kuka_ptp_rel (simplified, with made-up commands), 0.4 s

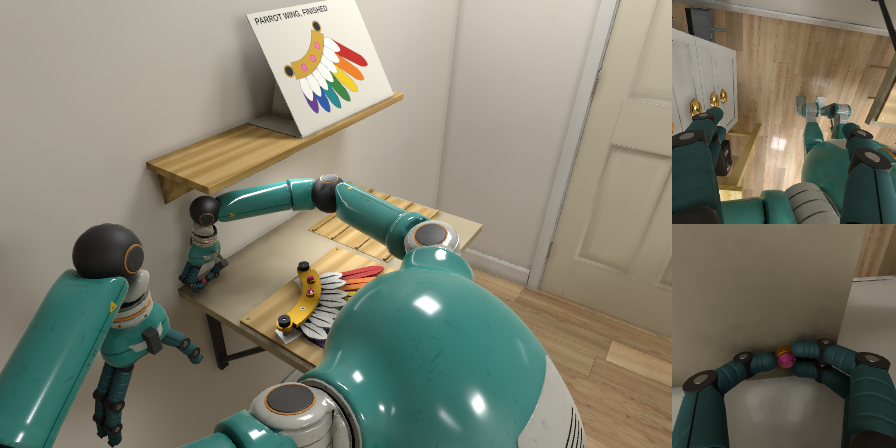R joints 116 48 -76 73 -95 79 146, 668 -102 -3, 19 6 -98, 7 100 7, 14, tips 0 -15 127, 12 15 129, -12 15 129. L joints 112 102 -27 130 -44 115 -19, 299 289 235, 0 0 -100, 0 -100 0, 126, tips 0 75 145, 12 -74 147, -12 -74 147. Torso joints 311. Base. Camera -153 507 774, 46 -71 -53, -84 -54 -2

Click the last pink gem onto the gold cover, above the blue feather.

R: PTP_REL {A1 -0.09, A2 0.15, A3 0.15, A4 -0.24, A5 0.49, A6 0.25, A7 -0.45}
R: GRIP(10.8)
R: SET_thumb({thumb_x 0.0, thumb_y -0.1, thumb_z 0.9})
R: SET_middle({middle_x 0.0, middle_y -1.3, middle_z 0.7})
